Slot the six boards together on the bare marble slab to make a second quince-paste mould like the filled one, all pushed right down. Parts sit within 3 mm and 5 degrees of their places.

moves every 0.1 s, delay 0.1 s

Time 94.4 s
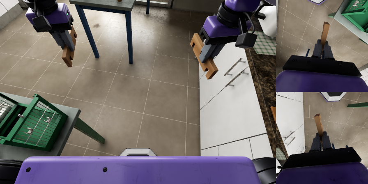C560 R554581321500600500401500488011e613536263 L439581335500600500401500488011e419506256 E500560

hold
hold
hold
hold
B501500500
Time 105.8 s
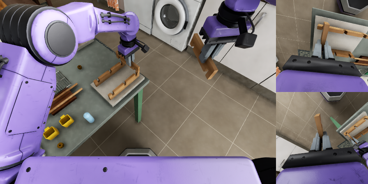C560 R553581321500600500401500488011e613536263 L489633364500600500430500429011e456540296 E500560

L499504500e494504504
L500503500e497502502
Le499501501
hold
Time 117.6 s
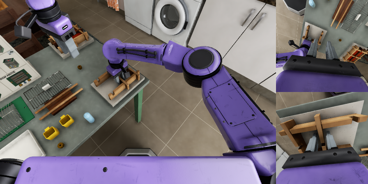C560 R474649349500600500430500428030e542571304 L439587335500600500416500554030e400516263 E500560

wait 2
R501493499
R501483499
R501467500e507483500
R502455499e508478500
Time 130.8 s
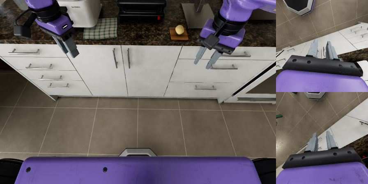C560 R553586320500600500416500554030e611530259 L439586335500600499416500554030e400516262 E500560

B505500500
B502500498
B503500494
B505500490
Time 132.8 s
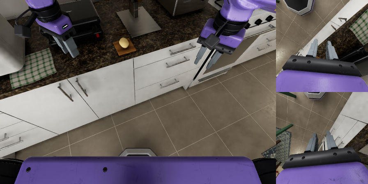C560 R554586320500600500416500554030e611531259 L439586335500600500416500554030e400516262 E500560

B541497424
B543497422
B544497420
B545496417
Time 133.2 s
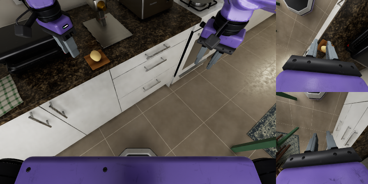C560 R554586320500600500416500554030e612531259 L439586335500600500416500554030e400516263 E500560

B545496415
B546496414
B547496414
B548496412
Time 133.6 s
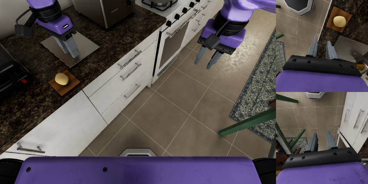C560 R554586320500600500416500554030e612531259 L439586335500600500416500554030e400516263 E500560

B549496411
R501500500 B549495410
B549495409
B549495410
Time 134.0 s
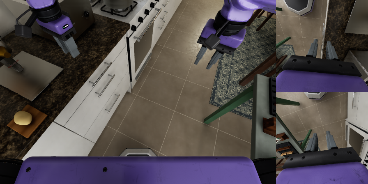C560 R554586320500600500416500554030e612531259 L439586335500600500416500554030e400516263 E500560

L502499499 B549495411
B549495410
B549495411
B549495412
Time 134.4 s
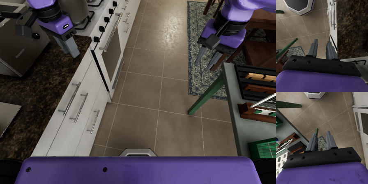C560 R554586320500600500416500554030e612531259 L439586335500600500416500554030e400516263 E500560

B548495412
B548496413
B547496415
B546496416
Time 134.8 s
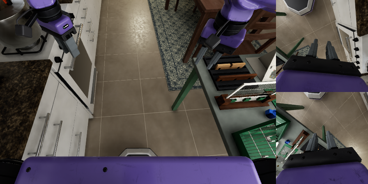C560 R554586320500600500416500554030e612531259 L439586335500600500416500554030e400516263 E500560

B544496416
B544496419
B543496421
B542496425
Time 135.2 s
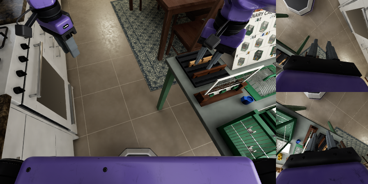C560 R554586320500600500416500554030e612531259 L439586335500600500416500554030e400516263 E500560

B540496428
B538496431
L500499499 B536497435
B535497440
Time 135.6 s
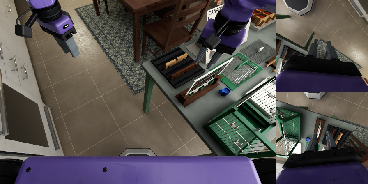C560 R554586320500600500416500554030e612531259 L439586335500600499416500554030e400516262 E500560

B534497443
R499500500 L499500499 B532497445
B529498451
B527498456
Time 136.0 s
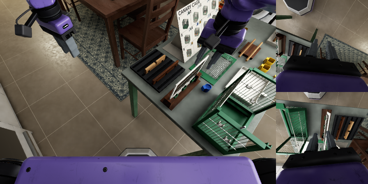C560 R554586320500600500416500554030e612531259 L439586335500600500416500554030e400516262 E500560

B525498459
B524498462
B521499467
B519499471
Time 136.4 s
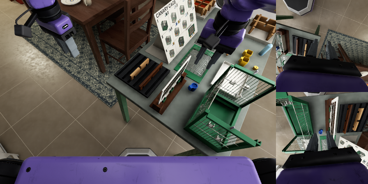C560 R554586320500600500416500554030e611531259 L439586335500600500416500554030e400516263 E500560

B516499473
R499499499 B514499476
B512499481
L499500499 B510499484
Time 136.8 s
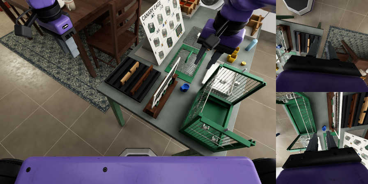C560 R554586320500600500416500554030e611531259 L439586335500600500416500554030e400516262 E500560

R499500500 B507499488
B504499492
B502499495
hold
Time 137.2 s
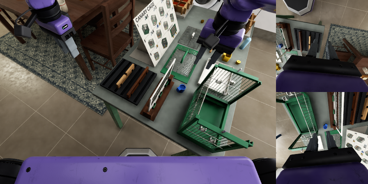C560 R553586320500600500416500554030e611530259 L439586335500600500416500554030e400516262 E500560

hold
hold
hold
hold
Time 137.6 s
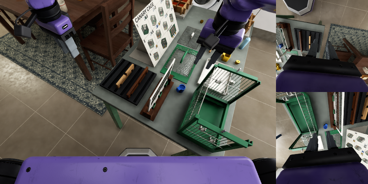C560 R553586320500600500416500554030e611530259 L439586335500600500416500554030e400516263 E500560

hold
hold
R493501501 B500500500
R485503504
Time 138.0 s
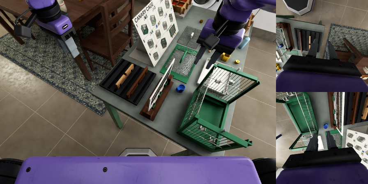C560 R553586320500600500416500554030e611530259 L439586335500600500416500554030e400516263 E500560

R470505507
R458506510e471488525
R447508512e463487530
R442509514e458490533
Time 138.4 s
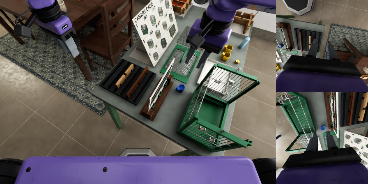C560 R544588323500600500416500554030e604527265 L439586335500600500416500554030e400516263 E500560

R440510514500499501500e454491532
R440510514e452495530
R441512514e451499528
R441514514e450504527
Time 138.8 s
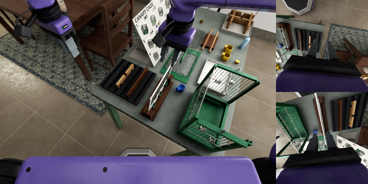C560 R523591328501600499415501553030e588523277 L439586335500600500416500554030e400516262 E500560

R444521513501499501500e452509526
R448529512e455514525
R457540510e462519523
R466549509e468522521
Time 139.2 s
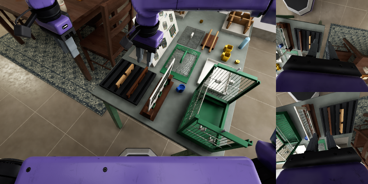C560 R503598333501600499415501552030e570526287 L439586335500600500416500554030e400516262 E500560

R478556506e477524519
R487559504e483525518
R493560502e488526516
R496558501e489526515
